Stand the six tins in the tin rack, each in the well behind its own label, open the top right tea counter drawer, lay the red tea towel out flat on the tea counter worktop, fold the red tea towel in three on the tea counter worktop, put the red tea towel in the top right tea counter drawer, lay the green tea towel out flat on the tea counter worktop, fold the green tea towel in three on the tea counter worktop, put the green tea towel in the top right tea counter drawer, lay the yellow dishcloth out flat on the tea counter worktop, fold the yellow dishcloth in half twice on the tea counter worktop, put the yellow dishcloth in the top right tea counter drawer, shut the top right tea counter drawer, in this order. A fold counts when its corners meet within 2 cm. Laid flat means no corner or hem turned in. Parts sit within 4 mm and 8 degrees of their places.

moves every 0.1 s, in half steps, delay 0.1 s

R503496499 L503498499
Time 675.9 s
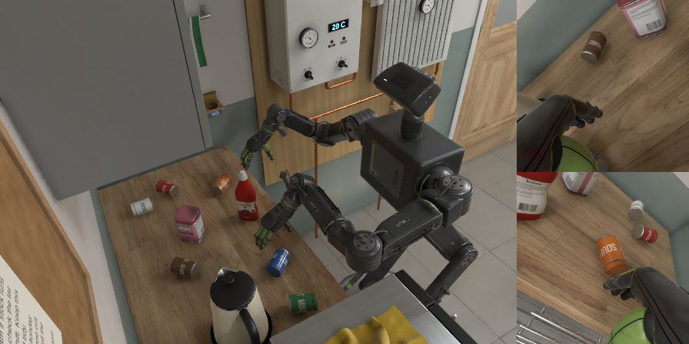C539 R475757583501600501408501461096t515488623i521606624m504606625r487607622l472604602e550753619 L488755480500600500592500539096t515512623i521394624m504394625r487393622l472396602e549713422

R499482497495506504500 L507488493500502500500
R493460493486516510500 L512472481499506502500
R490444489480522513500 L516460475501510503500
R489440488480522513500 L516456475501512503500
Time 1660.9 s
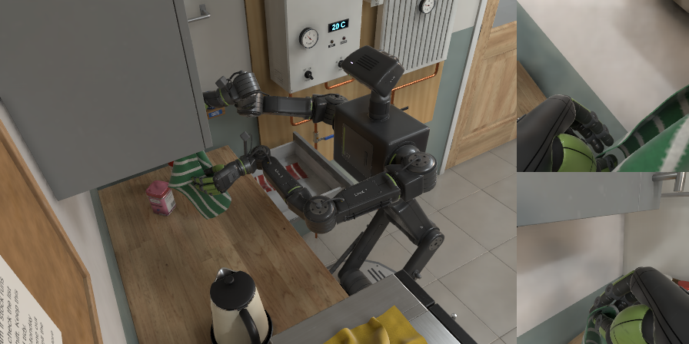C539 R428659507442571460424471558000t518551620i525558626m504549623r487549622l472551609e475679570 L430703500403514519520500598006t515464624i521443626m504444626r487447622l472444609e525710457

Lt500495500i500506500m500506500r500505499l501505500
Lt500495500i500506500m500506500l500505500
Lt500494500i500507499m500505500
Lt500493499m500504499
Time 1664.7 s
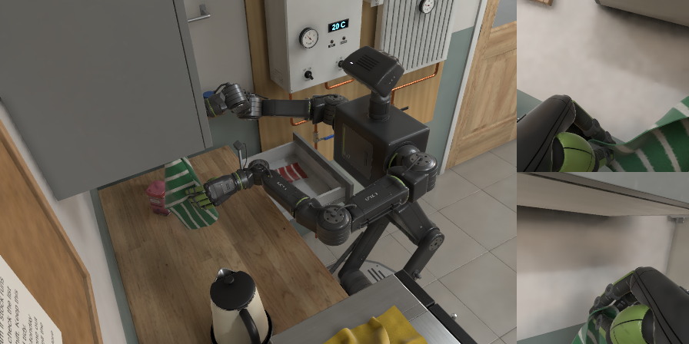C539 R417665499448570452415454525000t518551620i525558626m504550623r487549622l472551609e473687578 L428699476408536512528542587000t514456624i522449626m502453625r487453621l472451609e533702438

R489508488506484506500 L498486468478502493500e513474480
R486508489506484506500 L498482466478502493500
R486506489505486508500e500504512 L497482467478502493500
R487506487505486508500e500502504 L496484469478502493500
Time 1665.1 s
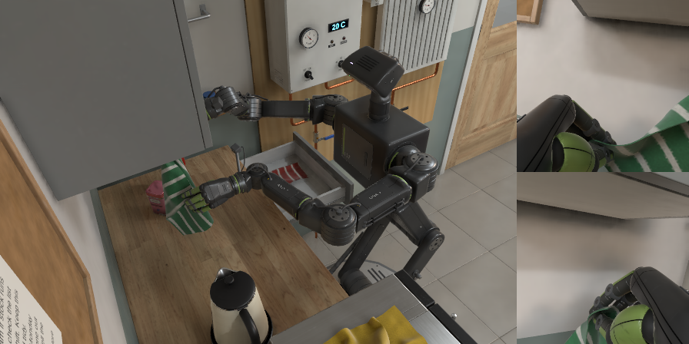C539 R414667496450570449415449513000t518551620i525557626m504550623r487549622l472551609e473689580 L427697469410542507531554578000t514456624i522449626m502453625r487453621l472451609e535697434

R487506487507484507500 L497482470478502493500
R487508487507484507500 L497482470479502492500
R487504487506484506500 L496476472480502494500
R489508488506486506500 L496480472480502494500
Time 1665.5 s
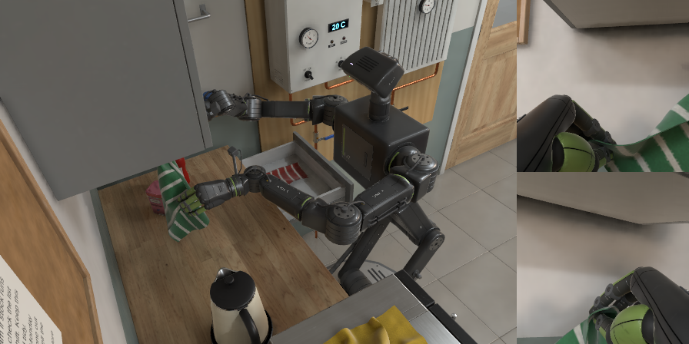C539 R410669493453570447417445501000t518551620i525557626m504550623r487549622l472551609e473690581 L425693462412547501535564568000t514456624i522449626m502453625r487453621l472451609e537693431

R487508490506486506500 L496480472478502493500e506476494
R486508489506486506500 L495480474478502493500e509474494
R487506487506484506500 L494478475480504494500e504476498
R489506488506484506500 L493482477481502493500t506468482
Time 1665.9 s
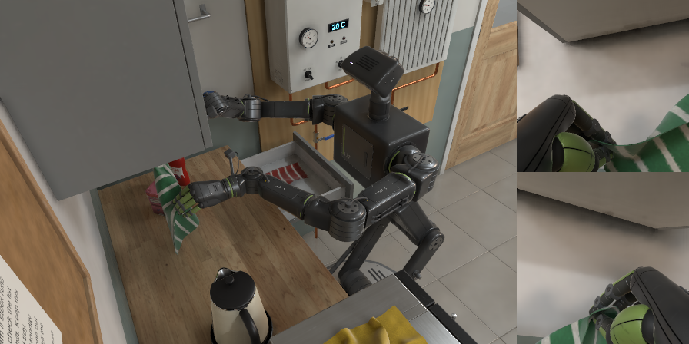C539 R406672491456571445419442490000t518551620i525557626m504550623r487549622l472551609e473691581 L423690456414551495540572557000t514455624i522449626m502453625r487453621l472451609e539687429

R490504489505486508500 L495478478480502494500
R490504489505488508500 L497478479480502494500
R487506490506488506500 L497478479482502496500
R489506488506486506500 L496480481483502494500
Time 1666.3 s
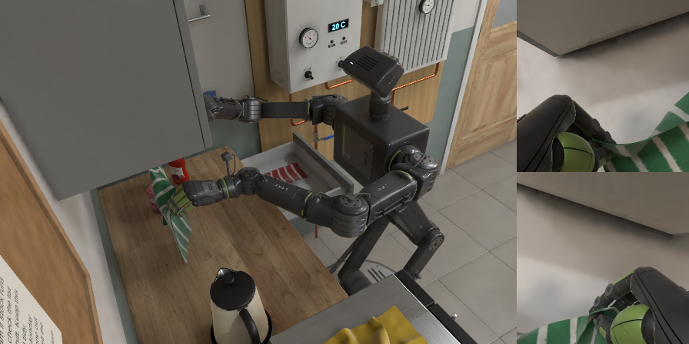C539 R403673488459572444424439479000t518551620i525557626m504550623r487549622l472551609e473691580 L422686451416554489544578545000t514455624i522449626m502453625r487453621l472451609e540684429

R490506489506486506500 L494480482483502494500
R491506492504488505500 L493478484482502496500
R491504492504490505500 L494480487484502495500
R491504492504490505500 L496480488484502495500
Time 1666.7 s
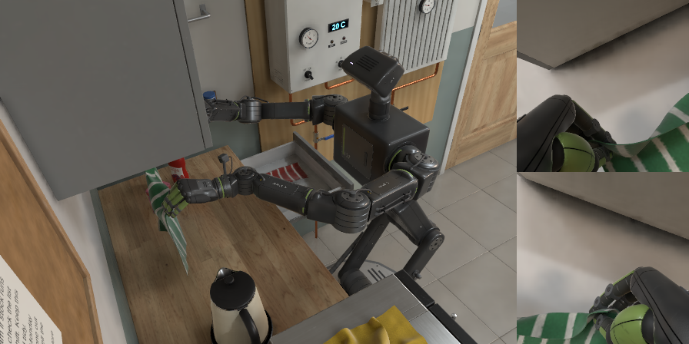C539 R400675486461572443428437469000t518552620i525557626m504550623r487549622l472551609e473691578 L419682447419555483548581534000t514454623i522449626m502453625r487453621l472451609e540680430

R492502490504490505500 L496482488486502496500
R494502491504490505500 L496482488486500496500e498482511
R494502494504490505500 L496482491486502496500
R494502494504492505500 L496482491488502497500
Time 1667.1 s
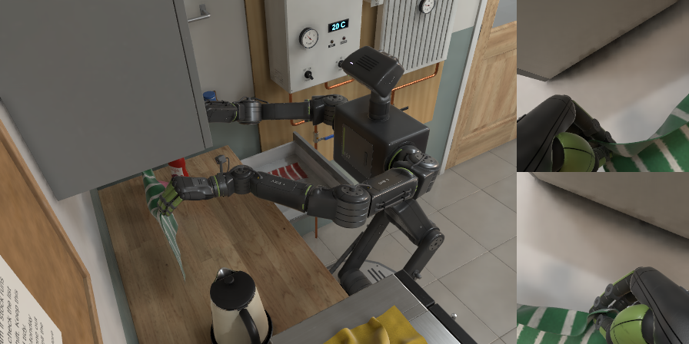C539 R398676484463573442433436462000t518552620i525557626m504550623r487549622l472551609e473691576 L418679444420556477551582525000t514454623i523449626m502453625r487453621l472451609e540676431

R494502494502492504500 L497484493489502498500
R497502493502494504500 L497486493489500498500
R501500498502496501500
hold
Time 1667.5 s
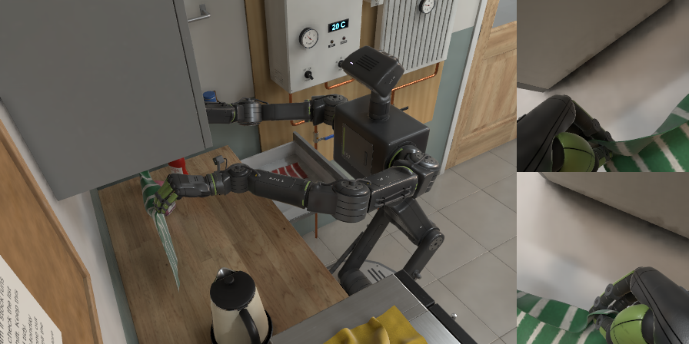C539 R396678483464573442437435457000t518552620i525557626m504550623r487549622l472551609e473691574 L416676443421556474553583518000t514454623i523449626m502453626r487453621l472451609e540675432

R504496500
hold
hold
R504498500
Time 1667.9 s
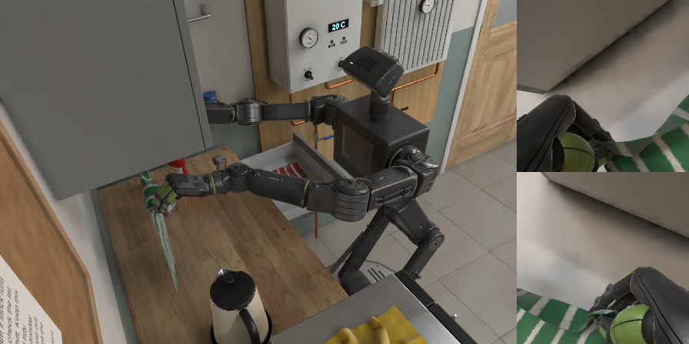C539 R396677483465573442437436457000t518552620i525557626m504550623r487549622l472551609e473691574 L416676443421556473553583518000t514454623i523449626m502453626r487453621l472451609e540675432

hold
hold
hold
hold
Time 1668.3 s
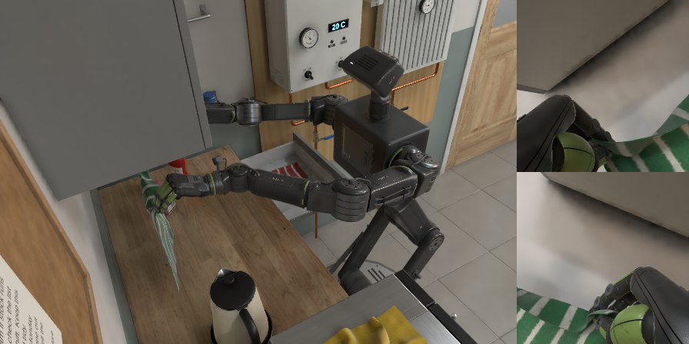C539 R396677483465573442437436457000t518552620i525557626m504550623r487549622l472551609e473691574 L416676443421556473553583518000t514454623i523449626m502453626r487453621l472451609e540675432

hold
hold
hold
hold
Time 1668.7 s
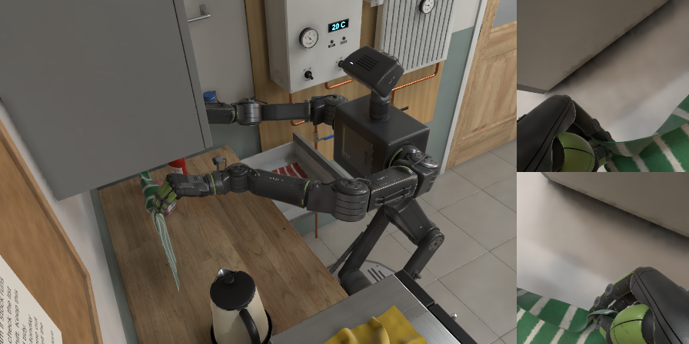C539 R396678483465573442437436457000t518552620i525557626m504550623r487549622l472551609e473691574 L416676443421556473553583518000t514454623i523449626m502453626r487453621l472451609e540675432

hold
hold
hold
hold
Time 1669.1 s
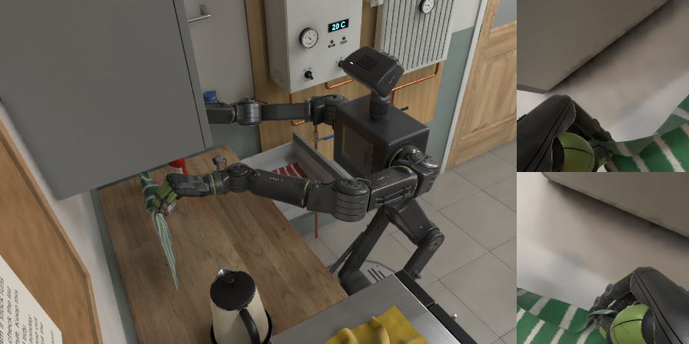C539 R396678483465573442437436457000t518552620i525557626m504550623r487549622l472551609e473691574 L416676443421556473553583518000t514454623i523449626m502453626r487453621l472451609e540675432

hold
hold
hold
hold
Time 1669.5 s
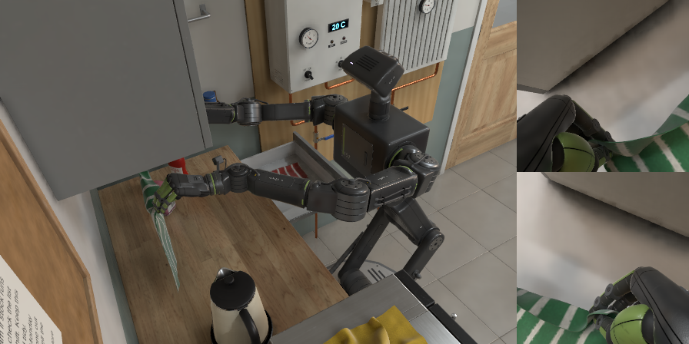C539 R396678483465573442437436457000t518552620i525557626m504550623r487549622l472551609e473691574 L416676443421556473553583518000t514454623i523449626m502453626r487453621l472451609e540675432

hold
hold
Re501512487
Re500522477
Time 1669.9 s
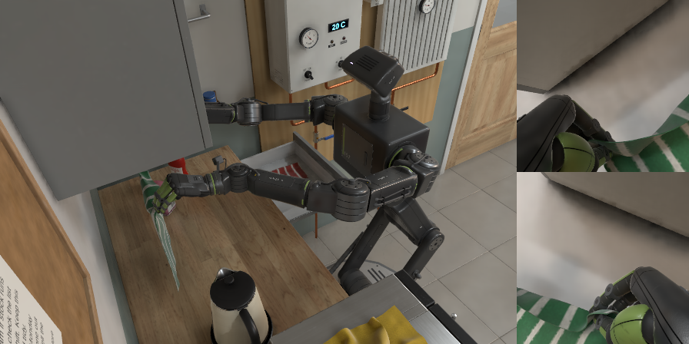C539 R396677483465573442437436457000t518552620i525557626m504550623r487549622l472551609e473691573 L416676443421556473553583518000t514454623i523449626m502453626r487453621l472451609e540675432

Re501526472
Re501528468
Re504526467 Le496504502
Re506524468
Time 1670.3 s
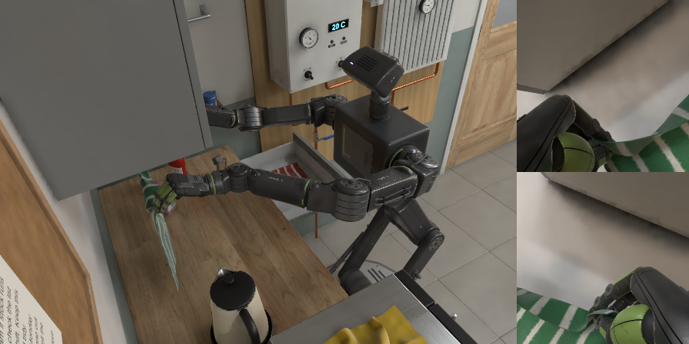C539 R396677483465573442437436457000t518552620i525557626m504550623r487549622l472551609e473697568 L416676443421556473553583518000t514454623i523449626m502453626r487453621l472451609e540675432

Re507522467
R504498500e507520462
Re507514467
hold
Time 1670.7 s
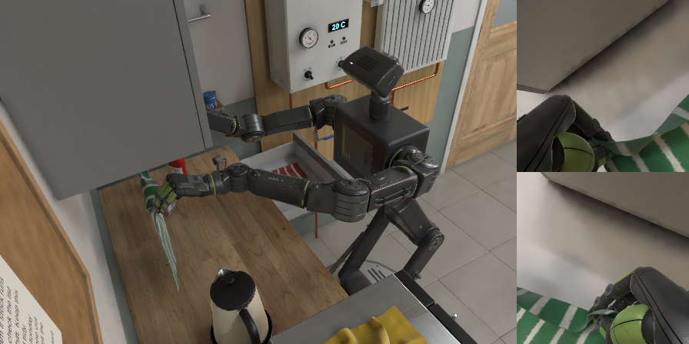C539 R396677483465573442437436457000t518552620i525557626m504550623r487549622l472551609e474702562 L416676443421556473553583518000t514454623i523449626m502453626r487453621l472451609e540675432

hold
hold
hold
hold
Le498484511
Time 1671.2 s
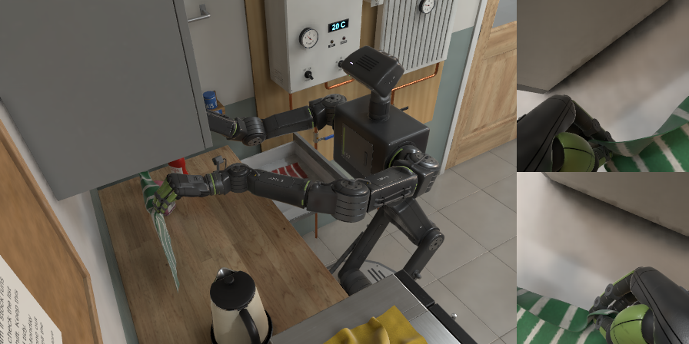C539 R396678483465574442437436457000t518552620i525557626m504550623r487549622l472551609e475702561 L416676443421556473553583518000t514454623i523449626m502453626r487453621l472451609e540675432

Le500470514
Le501468517
hold
Le498490511
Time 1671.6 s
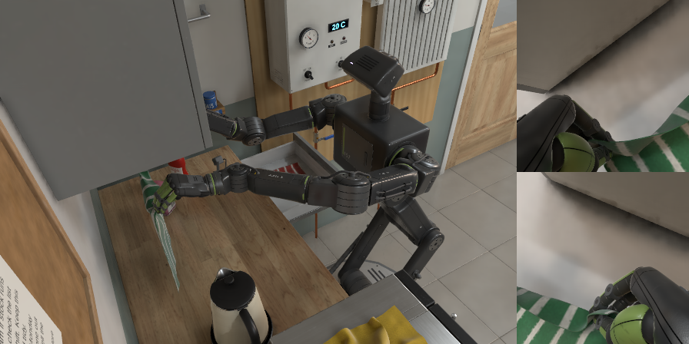C539 R396678483465573442437436457000t518552620i525557626m504550623r487549622l472551609e475703561 L416676443421555473553583518000t514454623i523449626m502453626r487453621l472451609e541669434

hold
hold
hold
hold
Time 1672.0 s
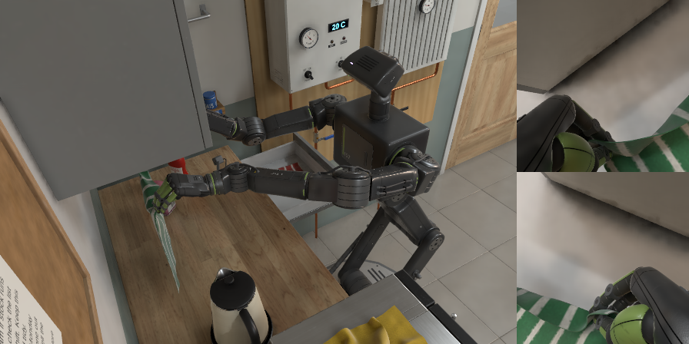C539 R396678483465573442437436457000t518552620i525557626m504550623r487549622l472551609e475702561 L416676443421556474553583518000t514454623i523449626m502453626r487453621l472451609e541668435

hold
hold
R497500501496494495500 L499502494504506498500
R493500500492490490500 L495508490509510496500
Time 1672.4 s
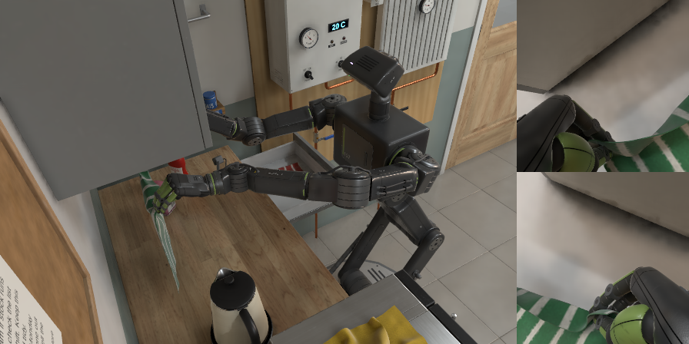C539 R396678483466573442437436457000t518552620i525557626m504550623r487549622l472551609e475702561 L416676443421556474553583518000t514454623i523449626m502453626r487453621l472451609e541668435

R493500500490488489500 L501514491509508494500
R497502501487486490500 L511518502506506494500
R499504502487486490500 L523524512503502495500
R501506506490488489500 L534532517503500495500
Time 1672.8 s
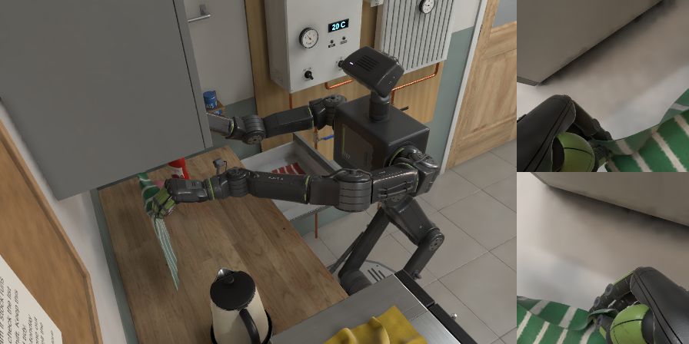C539 R394678482478571433436437456000t517552620i525557626m504550623r487549622l472551609e475699560 L416680442422560482558580519000t513454623i523449626m502452626r487453621l472451609e542669432

R507510507494492491500 L541534518501500494500
R515516510497496493500 L541536518501500494500e513504482
R527528514501498494500 L536536518501500494500e509500489
R536536518504500493500 L533534516503502492500
